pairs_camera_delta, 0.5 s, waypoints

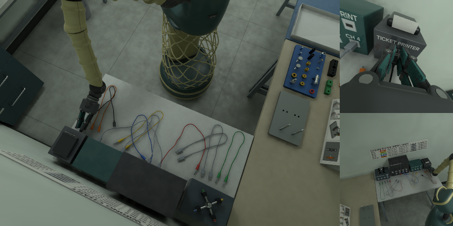R -480 71 1137, -39 92 3, -91 -39 11, 15. Base. Camera 1175, 2 -32 -95

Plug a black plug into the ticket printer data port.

position x=-2 y=+8 z=-5 rotation rx=-0.9 ry=-0.3 rz=+0.0 grip=-7 | base forward=+0 left=+0 turn_left=+0.0
